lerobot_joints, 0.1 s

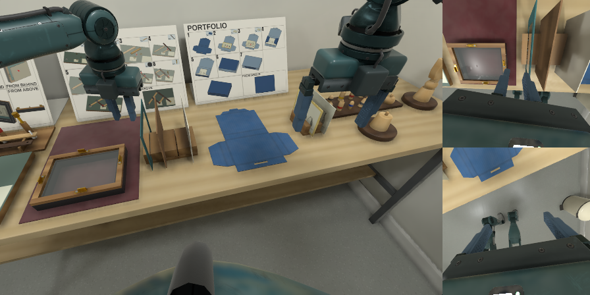R joints -33 133 45 114 -56 79 -132, 392 -234 256, 0 0 -100, 0 -100 0, 110. L joints 102 30 -100 74 96 -89 39, 568 189 174, 6 7 -100, -7 -99 -7, 28. Torso joints 341. Base. Camera 111 -8 489, 71 -7 -70, -10 -99 0
{"right_j1.pos": -33.0, "right_j2.pos": 133.3, "right_j3.pos": 44.6, "right_j4.pos": 113.8, "right_j5.pos": -56.5, "right_j6.pos": 78.8, "right_j7.pos": -131.5, "right_grip.pos": 100, "left_j1.pos": 101.5, "left_j2.pos": 29.8, "left_j3.pos": -100.1, "left_j4.pos": 74.1, "left_j5.pos": 95.5, "left_j6.pos": -88.8, "left_j7.pos": 39.0, "left_grip.pos": 25, "t1.pos": 340.6, "forward.pos": 0.0, "left.pos": 0.0, "turn_left.pos": 0.0}

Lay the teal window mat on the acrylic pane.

{"right_j1.pos": -33.0, "right_j2.pos": 133.2, "right_j3.pos": 44.6, "right_j4.pos": 113.8, "right_j5.pos": -56.4, "right_j6.pos": 78.8, "right_j7.pos": -131.5, "right_grip.pos": 100, "left_j1.pos": 100.5, "left_j2.pos": 25.3, "left_j3.pos": -98.5, "left_j4.pos": 65.8, "left_j5.pos": 98.3, "left_j6.pos": -90.2, "left_j7.pos": 43.4, "left_grip.pos": 25, "t1.pos": 340.6, "forward.pos": -0.1, "left.pos": 0.2, "turn_left.pos": 0.0}
